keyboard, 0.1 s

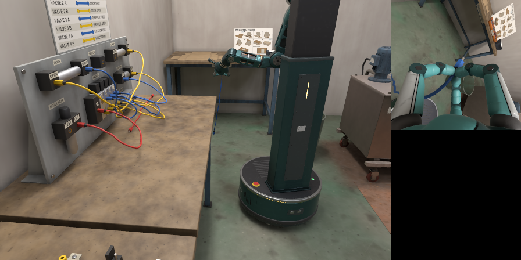R 175 413 1844, 10 50 86, 89 -43 15, 3, tips 0 -12 137, 6 3 134, -9 5 137. Base. Camera 1290, -1 42 91, 100 2 0

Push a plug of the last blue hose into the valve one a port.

> r10 x3
